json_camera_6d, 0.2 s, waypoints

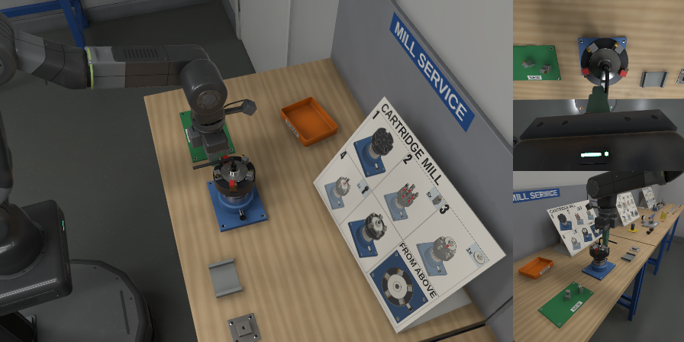R -96 -25 1075, 1 59 80, 36 75 -56, 0. Camera 1025, 0 -59 -80
{"arm": {"position": [-0.096, -0.025, 1.075], "rotation": [0.931, -0.301, 0.206, 0.364, 0.747, -0.557], "gripper": 0.000}}

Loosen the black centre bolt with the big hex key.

{"arm": {"position": [-0.072, 0.005, 1.052], "rotation": [0.918, -0.323, 0.231, 0.397, 0.739, -0.545], "gripper": 0.000}}
